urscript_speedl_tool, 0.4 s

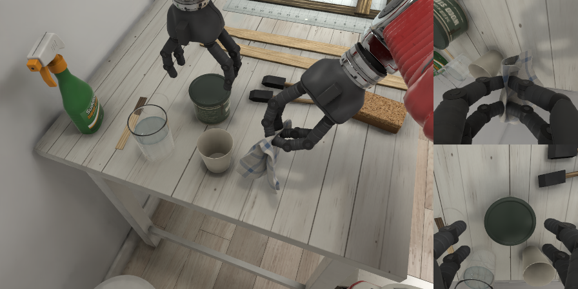R -61 438 471, 0 100 0, 93 0 -37, 97, tips 18 -57 147, 18 56 147, -18 57 147, -18 -57 147. L 67 441 319, -64 76 -8, 61 44 -66, 0, tips 19 8 144, 18 -6 143, -18 -7 144, -18 7 143. Camera 561, -6 82 56, 100 8 0

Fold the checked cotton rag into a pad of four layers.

speedl(in_tool([0.000, 0.000, 0.000, 0.00, 0.00, 0.00]), a=5) # right
rq_move(58) # right
set_thumb([0.000, 0.000, 0.000]) # right
set_index([0.000, 0.000, 0.000]) # right
set_middle([0.000, 0.000, 0.000]) # right
set_ring([0.000, 0.000, 0.000]) # right
speedl(in_tool([0.004, 0.019, 0.012, 0.09, 0.10, -0.06]), a=5) # left
rq_move(255) # left
set_thumb([0.000, 0.000, 0.000]) # left
set_index([0.000, 0.000, 0.000]) # left
set_middle([0.000, 0.000, 0.000]) # left
set_ring([0.000, 0.000, 0.000]) # left
